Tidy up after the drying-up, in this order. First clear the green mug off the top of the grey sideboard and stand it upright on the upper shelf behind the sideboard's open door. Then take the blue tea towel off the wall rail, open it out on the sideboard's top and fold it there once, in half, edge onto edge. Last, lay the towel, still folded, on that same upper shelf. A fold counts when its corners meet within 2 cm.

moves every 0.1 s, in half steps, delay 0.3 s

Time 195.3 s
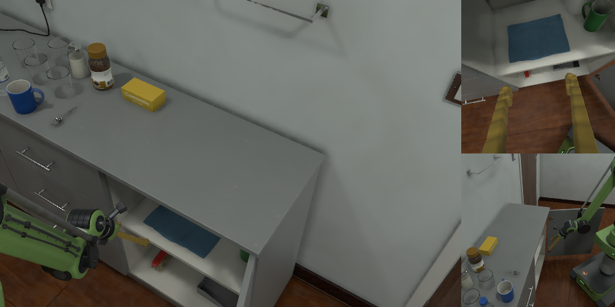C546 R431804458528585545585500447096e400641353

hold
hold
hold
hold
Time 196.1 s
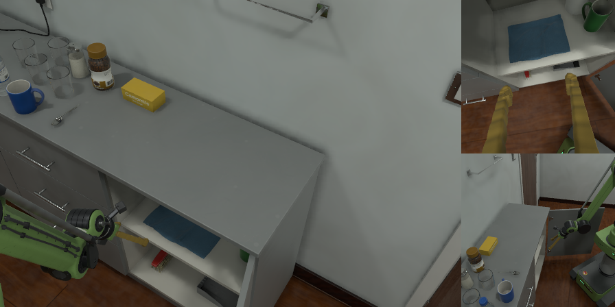C546 R431804458528585545585500447096e400641353

done
